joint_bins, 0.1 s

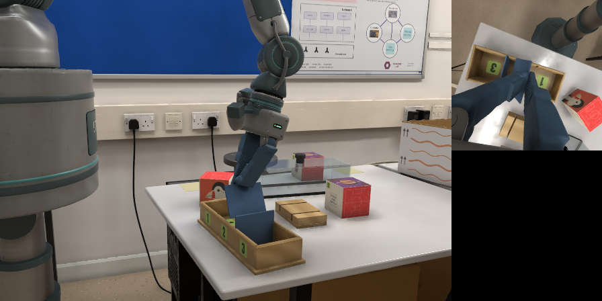R joints 25 57 103 -16 37 -19, 432 -236 107, -31 -4 -95, -14 99 1, 0. Torso joints 309. Camera 184 -911 318, 30 93 -20, 95 -31 0

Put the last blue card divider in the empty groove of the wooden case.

131 129 123 140 137 116 0 128
